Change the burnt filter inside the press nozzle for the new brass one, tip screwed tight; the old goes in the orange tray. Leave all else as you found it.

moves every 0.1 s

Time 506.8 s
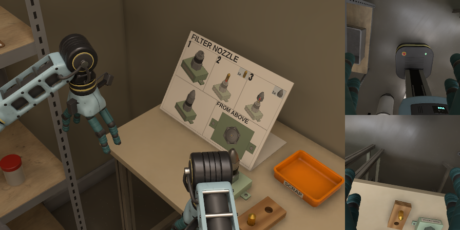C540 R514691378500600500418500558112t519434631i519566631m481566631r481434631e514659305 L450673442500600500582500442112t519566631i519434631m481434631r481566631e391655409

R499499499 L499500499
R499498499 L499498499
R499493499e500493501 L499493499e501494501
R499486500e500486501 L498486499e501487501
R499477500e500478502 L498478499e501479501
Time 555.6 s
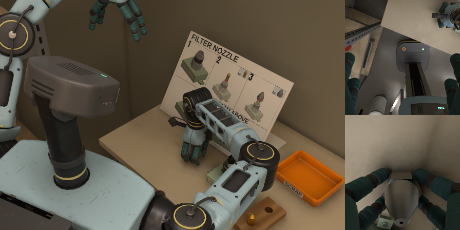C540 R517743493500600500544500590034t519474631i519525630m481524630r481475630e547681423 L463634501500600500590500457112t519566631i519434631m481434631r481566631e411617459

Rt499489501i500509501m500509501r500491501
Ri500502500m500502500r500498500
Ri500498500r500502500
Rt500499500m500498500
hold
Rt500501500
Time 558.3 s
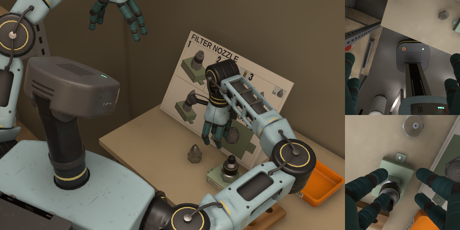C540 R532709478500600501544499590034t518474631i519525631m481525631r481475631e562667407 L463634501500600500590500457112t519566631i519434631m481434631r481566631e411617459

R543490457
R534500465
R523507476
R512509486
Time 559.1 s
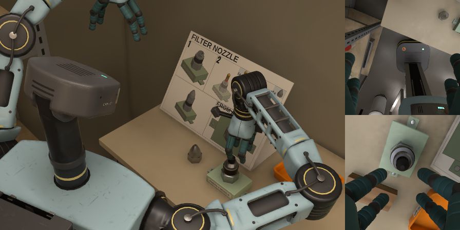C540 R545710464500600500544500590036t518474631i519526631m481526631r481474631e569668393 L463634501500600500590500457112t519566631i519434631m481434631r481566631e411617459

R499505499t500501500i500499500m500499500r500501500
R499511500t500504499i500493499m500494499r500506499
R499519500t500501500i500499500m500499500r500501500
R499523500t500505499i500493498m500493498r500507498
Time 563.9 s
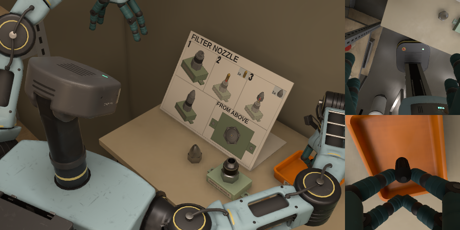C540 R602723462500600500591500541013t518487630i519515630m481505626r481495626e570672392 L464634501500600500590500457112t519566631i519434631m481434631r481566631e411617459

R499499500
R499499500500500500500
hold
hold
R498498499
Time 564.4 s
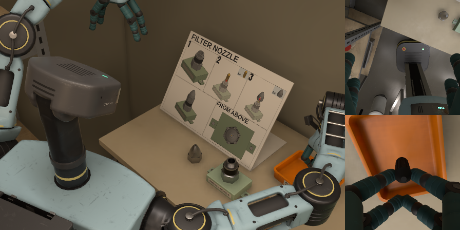C540 R602723462500600500591500541013t518487630i519515630m481505626r481495626e569672393 L464634501500600500590500457112t519566631i519434631m481434631r481566631e411617459

hold
hold
R498506499
R498514499
R498523499i499460472
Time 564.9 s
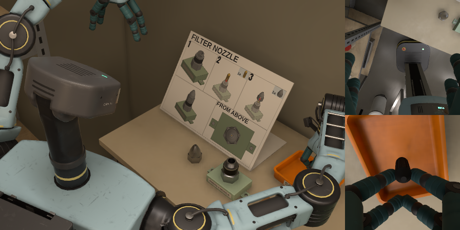C540 R602726462500600500591500541013t518487630i519515630m481505626r481495626e569673393 L464634501500600500590500457112t519566631i519434631m481434631r481566631e411617459

R499526499
R499522499
R498516499
R498508499
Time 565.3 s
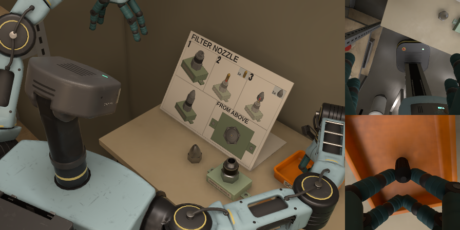C540 R602733462500600500591500541013t518486630i519515630m481505626r481495626e569676393 L464634501500600500590500457112t519566631i519434631m481434631r481566631e411617459

hold
hold
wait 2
Rt500513495i499477489m500485492r500515492
Rt500499500i500499500m500499500r500499500
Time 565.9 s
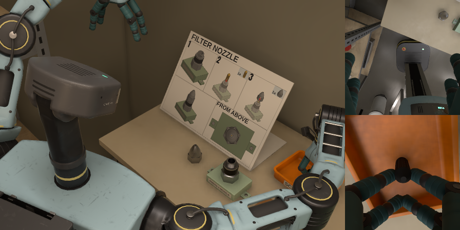C540 R602734462500600500591500541013t518486630i519515630m481505627r481495627e569676392 L464634501500600500590500457112t519566631i519434631m481434631r481566631e411617459

Rt500498500i500502500m500502500r500498500
Rt500496500i500504500m500504500r500496500
Rt500491500i500510500m500513501r500488501
Rt500488500i500511500m500515503r500485503
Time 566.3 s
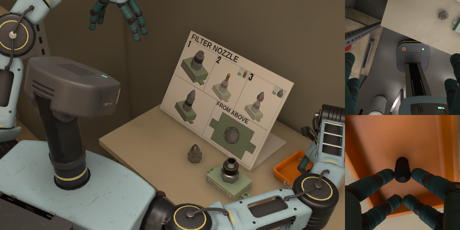C540 R602734462500600500591500541022t518481630i519520631m481510627r481490627e569676392 L464634501500600500590500457112t519566631i519434631m481434631r481566631e411617459

Rt500492500i500507500m500515503r500485503
Ri500503500m500510502
Rt500500501m500507502r500494502
Rm500504501
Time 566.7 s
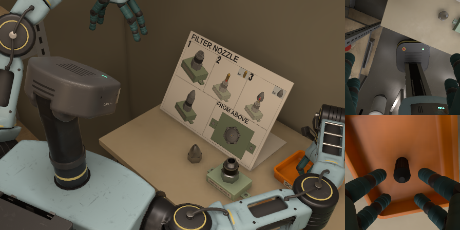C540 R602734462500600500591500541037t518473630i519527631m481524630r481476630e569676392 L464634501500600500590500457112t519566631i519434631m481434631r481566631e411617459

Rr500498501
hold
R499494500r500499500
R499484500
R494472496
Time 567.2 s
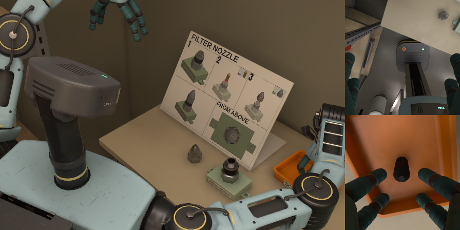C540 R602732462500600500591500541037t518473631i519527631m481526631r481474631e569676393 L464634501500600500590500457112t519566631i519434631m481434631r481566631e411617459

R486464488
R474463478
R462468467
R453475460
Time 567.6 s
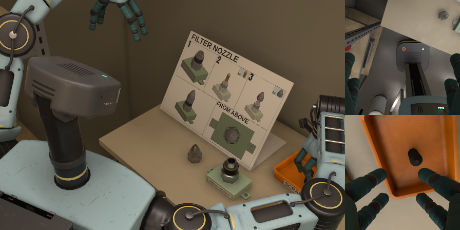C540 R596722457501600501591499541037t518473631i519527631m481526631r481473631e572672384 L464634501500600500590500457112t519566631i519434631m481434631r481566631e411617459

R448483455
R446489453
R445494452
R444498452
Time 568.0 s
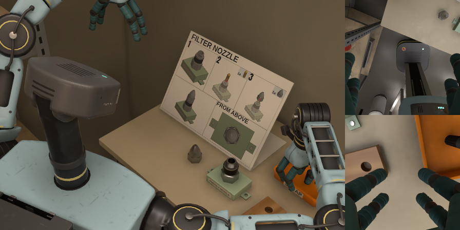C540 R580717444502600501591498541037t518473631i519527631m481526631r481473631e573672367 L464634501500600500590500457112t519566631i519434631m481434631r481566631e411617459

R444501451
R444505452
R446510453
R453514460
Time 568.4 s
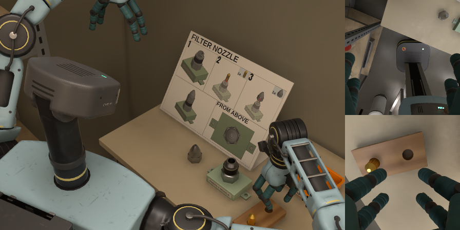C540 R562718429502600501591498541037t518473631i519527631m481526631r481473631e572672353 L464634501500600500590500457112t519566631i519434631m481434631r481566631e412617459

R464517470
R477514481
hold
R494504495
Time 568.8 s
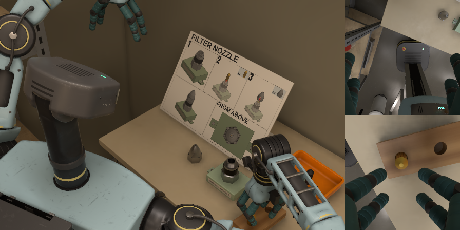C540 R553723422501600500591499541037t518473631i519527631m481526631r481473631e570672347 L464634501500600500590500457112t519566631i519434631m481434631r481566631e412617459

hold
hold
hold
hold
R499505501t500502500i500498500m500497500r500504500
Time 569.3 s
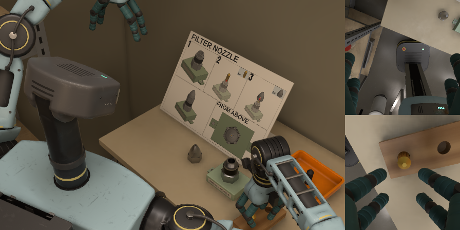C540 R553724421500600500591500541037t518473631i519527631m481526631r481473631e570672347 L464634501500600500590500457112t519566631i519434631m481434631r481566631e412617459

R500512502t500507498i500491498m500490497r500511497
R500520503t500503499i500497500m500496499r500504499
R500524502t501500500i500500501m500501500r500499500
R499521501i500503501
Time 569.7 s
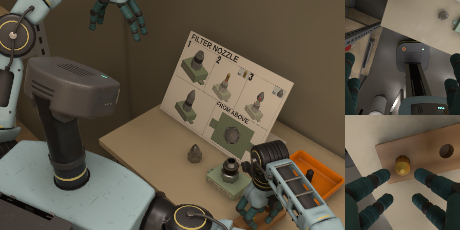C540 R553729422500600500591500541029t518477630i519523630m481521630r481479630e570673348 L464634501500600500590500457112t519566631i519434631m481434631r481566631e412617459

R499514500t500498501
R498507499m500502501
hold
hold
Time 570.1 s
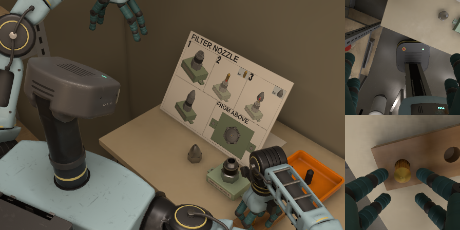C540 R553733422500600500591500541033t518475631i519525631m481525631r481476631e570673348 L464634501500600500590500457112t519566631i519434631m481434631r481566631e412617459

Rt500506500i500494500m500494500r500505500
Rt500512500i500488500m500488500r500511500
Rt500512500m500488500r500512500
R499499500t500503499i500496499m500495499r500504499
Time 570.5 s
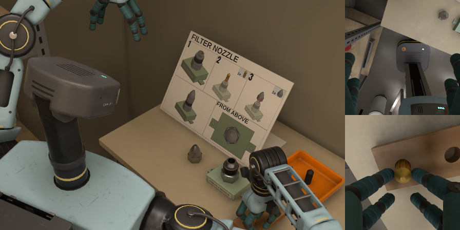C540 R553733422500600500591500541019t518483631i519518631m481518631r481482631e570673348 L464634501500600500590500457112t519566631i519434631m481434631r481566631e412617459

Rt500511495i500482493m500483493r500516493
Rt500521489i500468482m500471483r500528483
Rt500526485i500462474m500466476r500534476
Ri500462474m500474480r500527481
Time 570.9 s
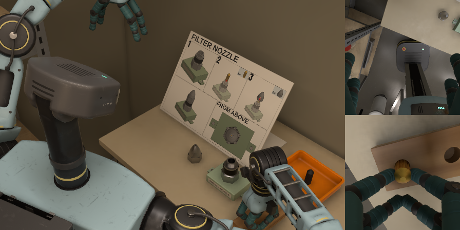C540 R553733422500600500591500541013t518486630i519515631m481505627r481495626e570673348 L464634501500600500590500457112t519566631i519434631m481434631r481566631e412617459

Rt500527485i500461473m500473480r500528481
Rt500526486
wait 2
R499487499
R498473501
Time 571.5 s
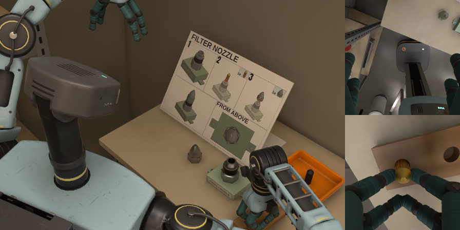C540 R553731422500600500591500541013t518486630i519515631m481505627r481495627e570673348 L464634501500600500590500457112t519566631i519434631m481434631r481566631e412617459

R496459508
R493451519
R489450534e509492545 Le502501501
R486453548
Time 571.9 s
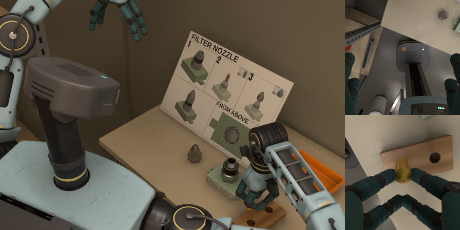C540 R552717429500600500591500541013t518486630i519515631m481505627r481495627e572672354 L464634501500600500590500457112t519566631i519434631m481434631r481566631e412617459

R483459558
R481466564
R479475567
R479484566
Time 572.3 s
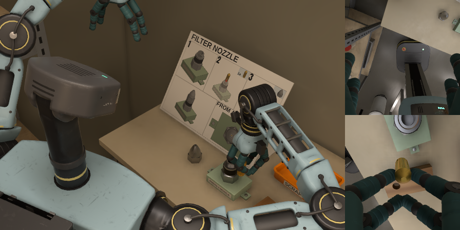C540 R547706449500600499591500541013t518486630i519515631m481505627r481495627e573668377 L464634501500600500590500457112t519566631i519434631m481434631r481566631e411617459

R482495554
R487505538
R492507521
Ri500460472r500527480
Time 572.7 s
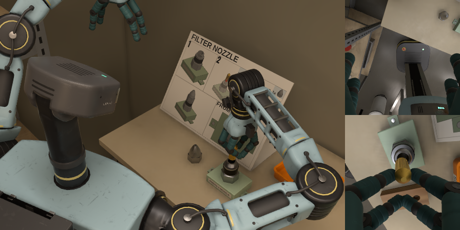C540 R543707462500600499591500541013t518486630i519515631m481505627r481495627e570667392 L463634502500600500590500457112t519566631i519434631m481434631r481566631e411617459

hold
hold
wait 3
R499500499
hold
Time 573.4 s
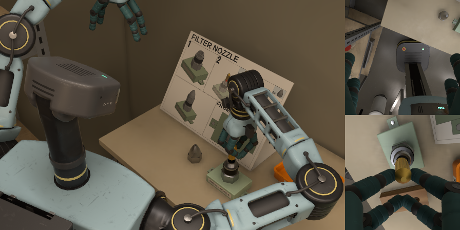C540 R543707462500600500591500541013t518486630i519515631m481505627r481495627e569668392 L464634501500600500590500457112t519566631i519434631m481434631r481566631e411617459

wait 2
R499500499
R499502498502500499500
R498504498504500497500
R498505498
